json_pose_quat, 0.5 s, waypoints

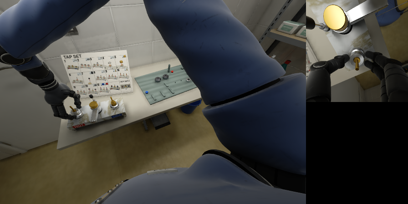R 581 304 107, -1 0 -100, -91 41 1, 44, tips 0 -34 177, 15 32 178, -15 33 178. Base. Camera 130 -22 589, 62 -18 -77, -28 -96 0
{"arm": {"position": [0.581, 0.304, 0.107], "rotation": [0.003, 0.544, -0.839, -0.003], "gripper": 0.044, "thumb": [0.000, -0.034, 0.177], "index": [0.015, 0.032, 0.178], "middle": [-0.015, 0.033, 0.178]}, "base": [0.000, 0.000, 0.000]}

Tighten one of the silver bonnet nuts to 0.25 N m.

{"arm": {"position": [0.581, 0.306, 0.107], "rotation": [0.000, 0.889, -0.457, -0.005], "gripper": 0.043, "thumb": [0.000, -0.033, 0.177], "middle": [-0.015, 0.032, 0.178]}}
